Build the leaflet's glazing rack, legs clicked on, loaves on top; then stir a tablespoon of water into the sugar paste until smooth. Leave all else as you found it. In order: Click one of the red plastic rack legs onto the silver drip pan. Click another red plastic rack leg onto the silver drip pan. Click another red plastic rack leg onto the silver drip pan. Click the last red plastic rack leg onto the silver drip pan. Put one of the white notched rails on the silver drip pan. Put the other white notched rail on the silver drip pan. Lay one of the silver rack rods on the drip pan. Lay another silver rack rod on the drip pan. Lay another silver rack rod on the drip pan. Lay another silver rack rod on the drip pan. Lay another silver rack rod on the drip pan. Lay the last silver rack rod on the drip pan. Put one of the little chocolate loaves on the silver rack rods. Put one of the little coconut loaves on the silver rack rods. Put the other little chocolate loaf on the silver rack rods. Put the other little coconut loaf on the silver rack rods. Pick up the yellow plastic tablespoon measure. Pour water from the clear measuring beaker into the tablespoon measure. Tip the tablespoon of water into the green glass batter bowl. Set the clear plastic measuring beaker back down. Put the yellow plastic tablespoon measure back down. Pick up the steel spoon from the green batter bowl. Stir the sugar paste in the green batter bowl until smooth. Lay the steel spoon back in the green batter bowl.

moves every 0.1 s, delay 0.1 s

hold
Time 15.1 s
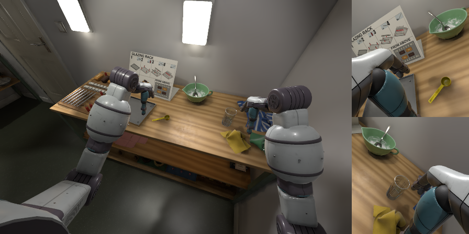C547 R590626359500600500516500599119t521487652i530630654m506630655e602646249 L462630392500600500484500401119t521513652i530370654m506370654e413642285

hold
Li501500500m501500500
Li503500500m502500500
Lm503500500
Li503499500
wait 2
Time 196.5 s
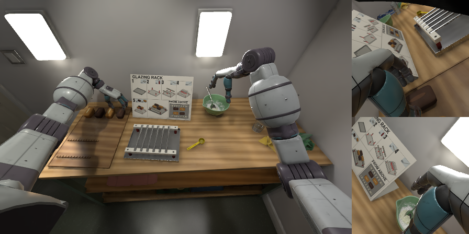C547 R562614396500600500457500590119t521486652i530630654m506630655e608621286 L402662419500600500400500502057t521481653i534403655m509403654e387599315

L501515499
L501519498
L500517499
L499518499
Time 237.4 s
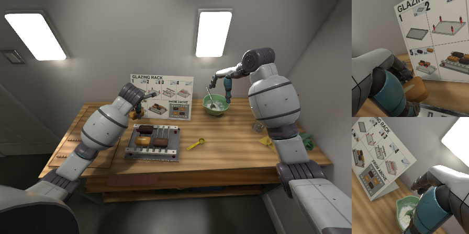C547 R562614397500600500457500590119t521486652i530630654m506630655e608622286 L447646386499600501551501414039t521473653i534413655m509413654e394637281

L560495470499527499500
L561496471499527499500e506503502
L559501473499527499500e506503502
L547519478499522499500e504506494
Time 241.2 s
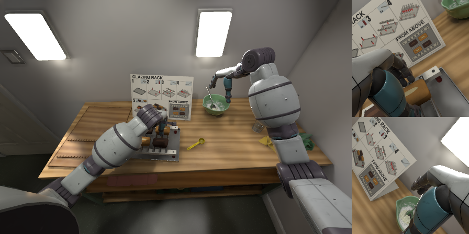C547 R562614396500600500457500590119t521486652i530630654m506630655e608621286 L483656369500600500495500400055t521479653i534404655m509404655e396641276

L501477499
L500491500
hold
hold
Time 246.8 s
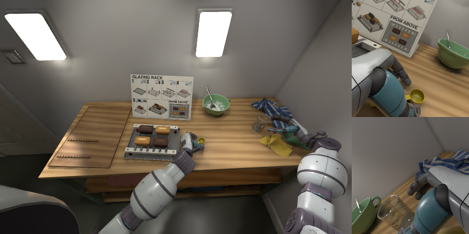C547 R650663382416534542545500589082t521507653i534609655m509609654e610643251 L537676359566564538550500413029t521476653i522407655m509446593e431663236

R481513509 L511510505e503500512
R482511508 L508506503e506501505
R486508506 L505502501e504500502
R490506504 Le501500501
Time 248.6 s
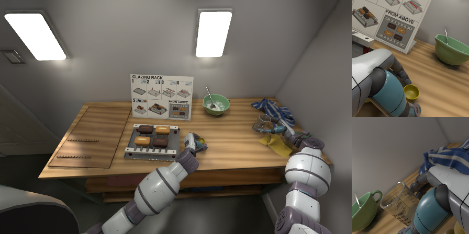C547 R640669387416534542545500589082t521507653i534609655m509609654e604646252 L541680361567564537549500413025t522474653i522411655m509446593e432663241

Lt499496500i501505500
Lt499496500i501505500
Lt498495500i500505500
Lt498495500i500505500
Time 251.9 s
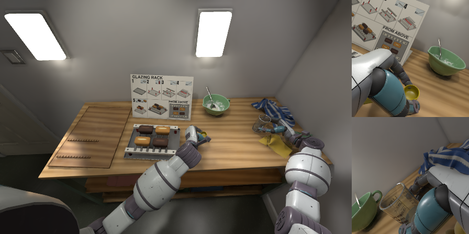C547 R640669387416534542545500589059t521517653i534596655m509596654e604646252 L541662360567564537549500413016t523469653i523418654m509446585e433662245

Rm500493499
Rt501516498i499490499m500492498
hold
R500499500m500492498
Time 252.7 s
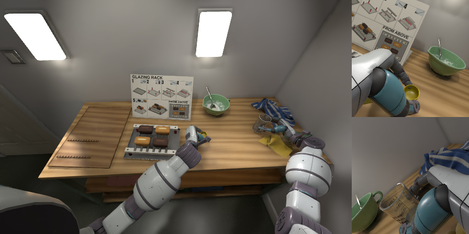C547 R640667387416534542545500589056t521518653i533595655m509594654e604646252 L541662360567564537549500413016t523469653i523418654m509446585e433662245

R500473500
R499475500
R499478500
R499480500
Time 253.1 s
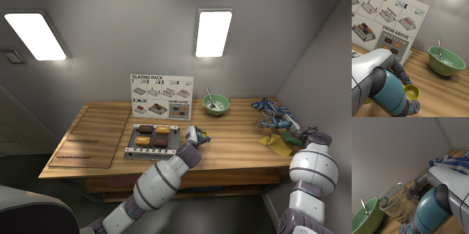C547 R640657387416535543545500589056t521518653i533595655m509594654e605646251 L541662360567564538549500413016t523469653i523418654m509446585e433662245

R500487500
R500495500
hold
R500500500501500501500
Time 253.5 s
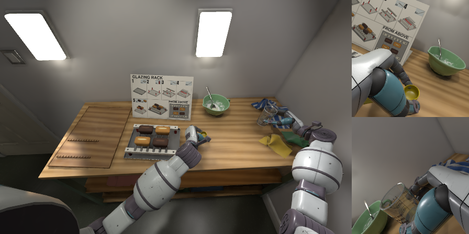C547 R640652387416535542545500589056t521518653i533595655m509594654e606646250 L541662360567564537549500413016t523469653i523418654m509446585e433662245

hold
hold
R494496508501498496500 L506496512500501501500e495494528
R487492517503497492500 L513493527499502502500e499490548
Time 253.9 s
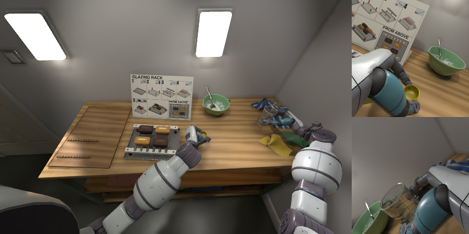C547 R640652387416534543545500589056t521518653i533595655m509594654e606646251 L541662360567564537549500413016t523469653i523418654m509446585e432662249

R479488529505496487500 L520487544498503504500t501496499e513487559
R473490534506495484500 L525485551497504505500t501495499i500504499e525485560
R473486537507494483500 L529479557497505505500t501494499i500505499m500499498e530481563
R475485536507494483500 L529479558497505505500i501506499m500499497e532476562
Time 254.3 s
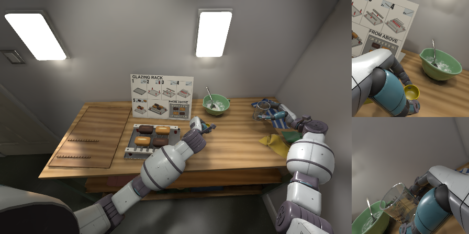C547 R631647399421547540537484591056t521518653i533594655m509594654e604642260 L550657378565569533545501411016t523468653i523418654m509446585e441656274

R474483535508494483500 L528479558498505506500t501493499i501507499m500500497e532472559
R474483534508495483500 L527480557498505506500i501508499m500500497e532469555
R472485534507495483500 L526480558498505505500m500499497e532466553
R472486535507495483500t503516498 L526481558498505505500t501492498i501508498e533463550
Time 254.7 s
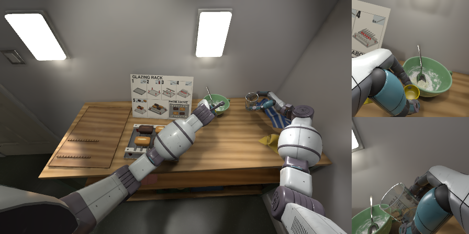C547 R621642414431561540524467591056t521518653i533594655m509594654e602637271 L562649402561575525538501408016t523468653i523418655m509445581e454643298

R473484535508494483500 L527484557498505505500e535460546
R474482535508494483500 L527490552498504505500e535460540
R474483535507494482500 L519504536499502503500
R473486534507495483500 L510517519500501502500
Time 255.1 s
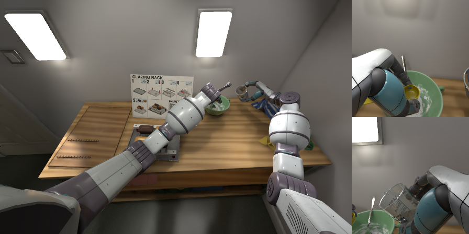C547 R611636426442571541508455589056t522518653i533594655m509594654e600632279 L572645422557580519532500405016t523468653i523418655m509444579e465630311

R467493526507495484500 L503518506
R463501516507495486500 L500509501
R468510504505497491500 L500504499t500493499i501507499m500500499
R478514497502499496500 Lt499496499i500504499m500500501
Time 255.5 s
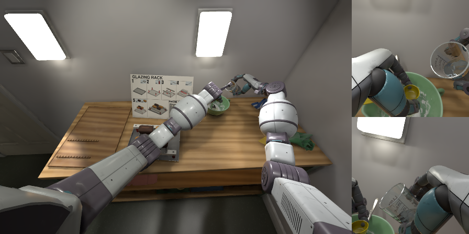C547 R596635438457579545488446583056t523518653i533594655m509594654e595629287 L574651427556581518531500405016t524468653i523418655m509444579e469628313

R489512494 Lt499497499m500501503
R495505496t500516498i500492499 Lm500501504
R498502498t500517498i500491499m500492498 Li500504499m500501504
hold
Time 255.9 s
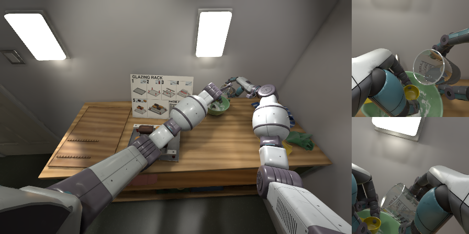C547 R592639437459579545487446583056t522518653i534594655m509594654e593632284 L574650427556581519531500405017t523469653i523418655m509445582e469628313

hold
hold
hold
hold
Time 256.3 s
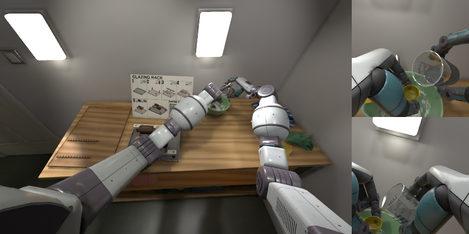C547 R592639436459579545487446583056t522518653i534594655m509594654e593632284 L574651427556581519531500405016t523469653i523418655m509445584e469628313

hold
hold
hold
hold
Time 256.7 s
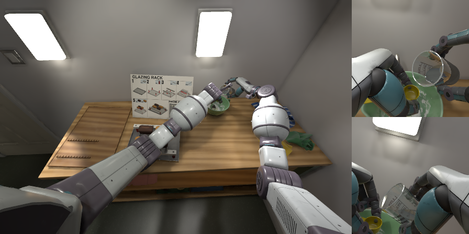C547 R592639436459579545487446583056t522518653i534594655m509594654e593632284 L574651427556581519531500405016t523469653i523418655m509445584e469628313

hold
hold
hold
hold
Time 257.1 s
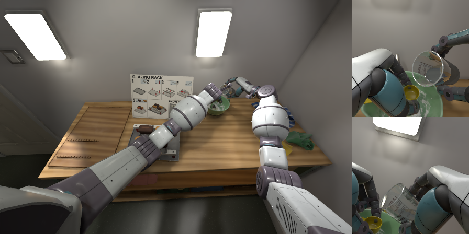C547 R592639436459579545487446583056t522518653i534594655m509594654e593632284 L574651427556581519531500405016t523469653i523418655m509445584e469628313

R500502501504500495500
R499504503507500490500 L500499500499500500500
R498505502507500489500 L499499500498500500500
R499502500505500492500
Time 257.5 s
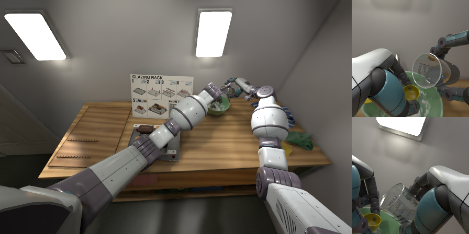C547 R592640437464580549483443580056t522518653i534594655m509594654e592633283 L574651427556581518531500405016t523469653i523418655m509445584e469628313

R499502499504501494500
R499502498503500495500
R498501498503500496500
R500499499502500497500
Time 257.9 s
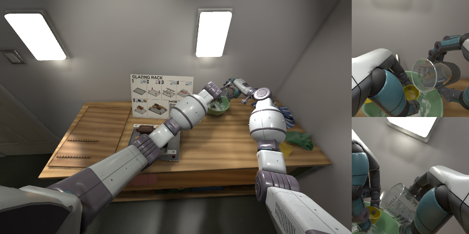C547 R592642437472580554478440577056t522518653i534594655m509594654e592635281 L574651427556581517531498405016t523469653i523418655m509445584e469627313

R499500499502500498500
R499498500501500498500
R499499500501500498500
R500498500
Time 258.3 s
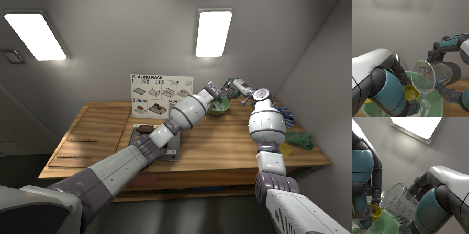C547 R591641437475579556475439575056t522518653i534594655m509594654e592636280 L574650427556581517531499405016t523469653i523418655m509445584e469627313

hold
hold
hold
hold
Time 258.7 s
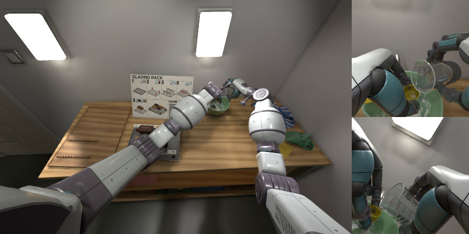C547 R591641437476579556475439575056t522518653i534594655m509594654e592636280 L574650427556581517531499405016t523469653i523418655m509445584e469627313

hold
hold
hold
hold
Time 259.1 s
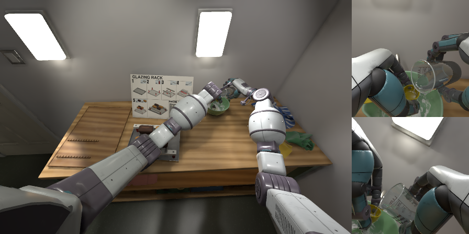C547 R591641437476579556475439575056t522518653i534594655m509594654e592636280 L574650427556581517531499405016t523469653i523418655m509445584e469627313

hold
hold
hold
hold
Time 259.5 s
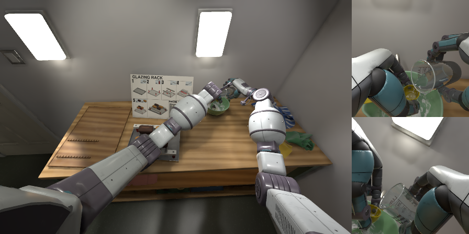C547 R591641437476579556475439575056t522518653i534594655m509594654e592636280 L574650427556581517531499405016t523469653i523418655m509445584e469627313

hold
hold
hold
hold
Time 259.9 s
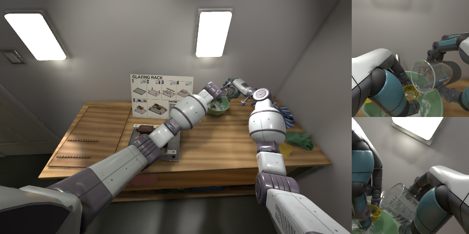C547 R591641437476579556475439575056t522518653i534594655m509594654e592636280 L574650427556581517531499405016t523469653i523418655m509445584e469627313

hold
hold
hold
hold
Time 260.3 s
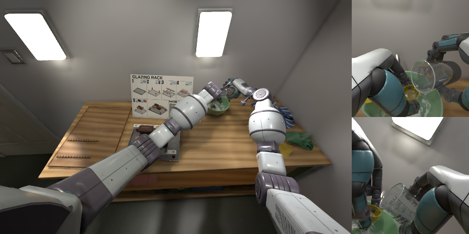C547 R591641437476579556475439575056t522518653i534594655m509594654e592636280 L574650427556581517531499405016t523469653i523418655m509445584e469627313

hold
hold
hold
hold
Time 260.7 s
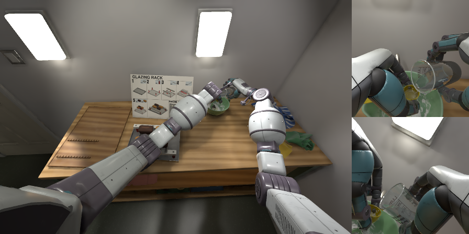C547 R591641437476579556475439575056t522518653i534594655m509594654e592636280 L574650427556581517531499405016t523469653i523418655m509445584e469627313

hold
hold
hold
hold
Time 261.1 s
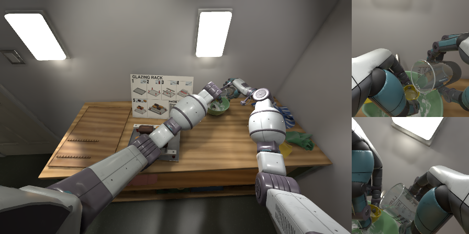C547 R591641437476579556475439575056t522518653i534594655m509594654e592636280 L574650427556581517531499405016t523469653i523418655m509445584e469627313

hold
hold
hold
hold
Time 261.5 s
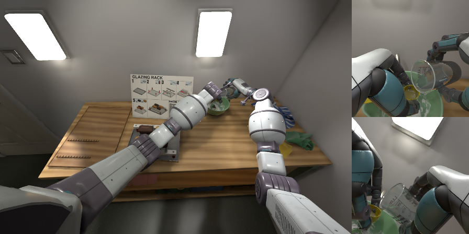C547 R591641437476579556475439575056t522518653i534594655m509594654e592636280 L574650427556581517531499405016t523469653i523418655m509445584e469627313

hold
hold
hold
hold
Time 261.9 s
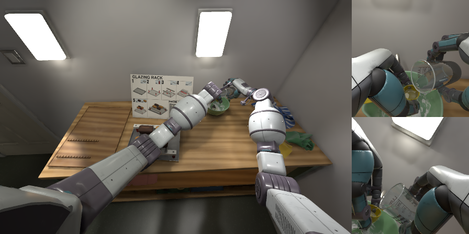C547 R591641437476579556475439575056t522518653i534594655m509594654e592636280 L574650427556581517531499405016t523469653i523418655m509445584e469627313

hold
hold
hold
hold
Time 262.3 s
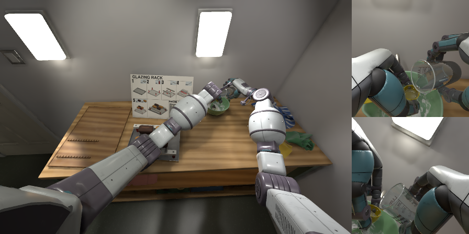C547 R591641437476579556475439575056t522518653i534594655m509594654e592636280 L574650427556581517531499405016t523469653i523418655m509445584e469627313

hold
hold
hold
hold
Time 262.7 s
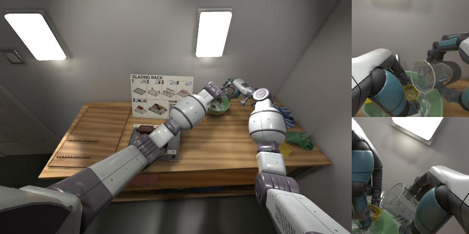C547 R591641437476579556475439575056t522518653i534594655m509594654e592636280 L574650427556581517531499405016t523469653i523418655m509445584e469627313

hold
hold
hold
hold
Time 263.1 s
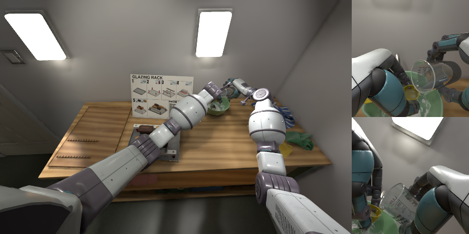C547 R591641437476579556475439575056t522518653i534594655m509594654e592636280 L574650427556581517531499405016t523469653i523418655m509445584e469627313

hold
hold
hold
hold
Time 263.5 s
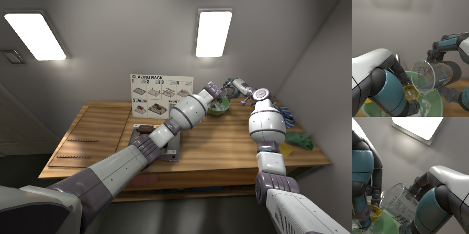C547 R591641437476579556475439575056t522518653i534594655m509594654e592636280 L574650427556581517531499405016t523469653i523418655m509445584e469627313

hold
hold
hold
hold
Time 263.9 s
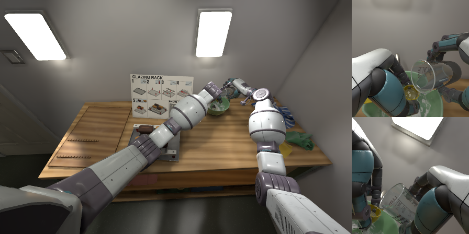C547 R591641437476579556475439575056t522518653i534594655m509594654e592636280 L574650427556581517531499405016t523469653i523418655m509445584e469627313

hold
hold
hold
hold
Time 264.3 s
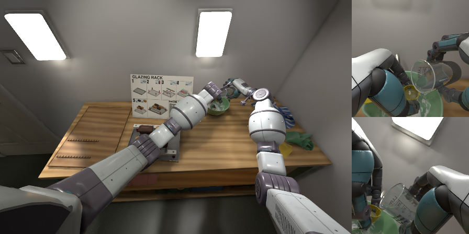C547 R591641437476579556475439575056t522518653i534594655m509594654e592636280 L574650427556581517531499405016t523469653i523418655m509445584e469627313

hold
hold
hold
hold
